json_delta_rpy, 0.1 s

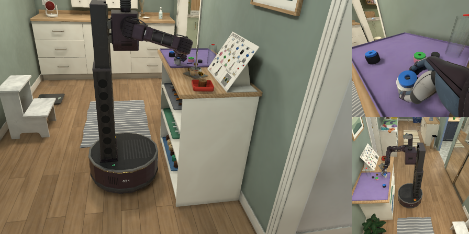R 422 150 898, -27 61 -75, 91 41 0, 40, tips 13 14 104, 20 66 105, 6 67 105, -8 34 53, -18 33 48. Base. Camera -34 -1785 1463, 21 86 -46, 98 -21 5

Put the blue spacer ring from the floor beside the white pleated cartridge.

{"arm": {"position": {"x": 0.3, "y": -0.4, "z": 4.0}, "grip": 0.31, "thumb": {"thumb_x": 1.1, "thumb_y": 2.3, "thumb_z": -2.2}, "index": {"index_x": -0.3, "index_y": -1.9, "index_z": -1.1}, "middle": {"middle_x": 0.0, "middle_y": -2.3, "middle_z": -1.2}, "ring": {"ring_x": 0.0, "ring_y": -0.1, "ring_z": -1.0}, "little": {"little_x": 0.4, "little_y": 0.0, "little_z": -1.2}}}
